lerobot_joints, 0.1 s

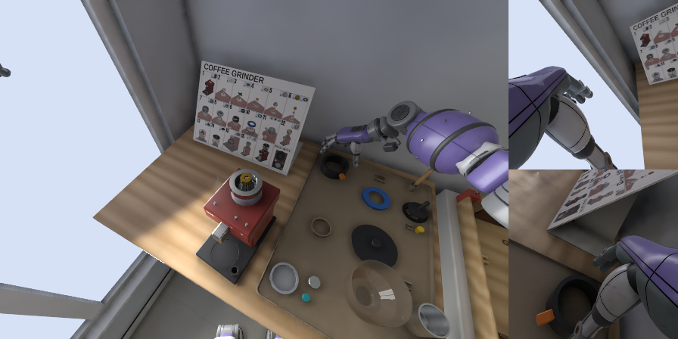R joints 65 44 -67 55 103 -54 -59, 545 -277 77, 0 0 -100, 58 81 0, 96, tips 15 -12 123, 24 106 124, 7 106 126, -10 40 66. L joints 81 102 -51 112 93 -70 14, 356 449 416, 9 0 -100, -100 0 -9, 96, tips 15 12 123, 21 -106 124, 4 -106 125, -13 -107 122. Torso joints 542. Base. Head 1 51. Camera 76 2 580, 63 1 -78, 2 -100 0
{"right_j1.pos": 64.7, "right_j2.pos": 43.6, "right_j3.pos": -66.7, "right_j4.pos": 55.5, "right_j5.pos": 102.9, "right_j6.pos": -53.8, "right_j7.pos": -58.9, "right_grip.pos": 100, "right_thumb_x.pos": 15.0, "right_thumb_y.pos": -12.4, "right_thumb_z.pos": 122.9, "right_index_x.pos": 23.8, "right_index_y.pos": 105.7, "right_index_z.pos": 124.1, "right_middle_x.pos": 6.6, "right_middle_y.pos": 106.2, "right_middle_z.pos": 125.7, "right_ring_x.pos": -9.9, "right_ring_y.pos": 40.5, "right_ring_z.pos": 65.8, "left_j1.pos": 80.8, "left_j2.pos": 101.6, "left_j3.pos": -50.5, "left_j4.pos": 112.4, "left_j5.pos": 92.5, "left_j6.pos": -69.5, "left_j7.pos": 14.1, "left_grip.pos": 100, "left_thumb_x.pos": 15.0, "left_thumb_y.pos": 12.0, "left_thumb_z.pos": 123.1, "left_index_x.pos": 21.1, "left_index_y.pos": -105.7, "left_index_z.pos": 124.2, "left_middle_x.pos": 4.0, "left_middle_y.pos": -106.2, "left_middle_z.pos": 125.3, "left_ring_x.pos": -12.5, "left_ring_y.pos": -106.9, "left_ring_z.pos": 121.5, "t1.pos": 541.5, "forward.pos": 0.0, "left.pos": 0.0, "turn_left.pos": 0.0, "pan.pos": 1.3, "tilt.pos": 51.1}

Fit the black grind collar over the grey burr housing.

{"right_j1.pos": 64.0, "right_j2.pos": 43.8, "right_j3.pos": -66.9, "right_j4.pos": 56.0, "right_j5.pos": 102.0, "right_j6.pos": -51.7, "right_j7.pos": -56.4, "right_grip.pos": 100, "right_thumb_x.pos": 15.1, "right_thumb_y.pos": -11.7, "right_thumb_z.pos": 123.3, "right_index_x.pos": 23.7, "right_index_y.pos": 105.3, "right_index_z.pos": 124.9, "right_middle_x.pos": 6.7, "right_middle_y.pos": 105.8, "right_middle_z.pos": 125.6, "right_ring_x.pos": -9.9, "right_ring_y.pos": 40.0, "right_ring_z.pos": 65.4, "left_j1.pos": 80.8, "left_j2.pos": 101.6, "left_j3.pos": -50.5, "left_j4.pos": 112.4, "left_j5.pos": 92.5, "left_j6.pos": -69.6, "left_j7.pos": 14.1, "left_grip.pos": 100, "left_thumb_x.pos": 15.0, "left_thumb_y.pos": 12.0, "left_thumb_z.pos": 123.1, "left_index_x.pos": 21.1, "left_index_y.pos": -105.7, "left_index_z.pos": 124.2, "left_middle_x.pos": 4.0, "left_middle_y.pos": -106.2, "left_middle_z.pos": 125.3, "left_ring_x.pos": -12.5, "left_ring_y.pos": -106.9, "left_ring_z.pos": 121.5, "t1.pos": 541.5, "forward.pos": 0.0, "left.pos": 0.0, "turn_left.pos": 0.0, "pan.pos": 1.3, "tilt.pos": 51.1}
